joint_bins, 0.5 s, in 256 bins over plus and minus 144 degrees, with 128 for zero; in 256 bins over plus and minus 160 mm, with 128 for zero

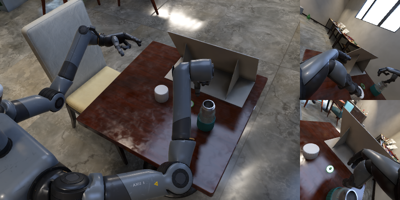R joints 55 47 -27 85 57 -79 12, 713 -236 925, 1 -1 -100, 94 34 0, 45, tips 17 15 124, 26 78 125, 6 77 125, -13 40 66. L joints 49 15 20 70 69 -79 25, 732 154 953, -11 -96 -26, -99 11 0, 94, tips 17 9 123, 29 -102 125, 6 -102 125, -13 -40 67. Torso joints 505. Camera 50 -562 1692, 49 44 -75, 61 -79 -7

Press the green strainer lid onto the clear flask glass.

127 121 120 122 117 135 139 73 128 133 128 127 122 128 128 125 128 128 128 128 128 128 128 128 128 128 128 249 128 128 128 128 128 128 128 128 128 128 128 128 128
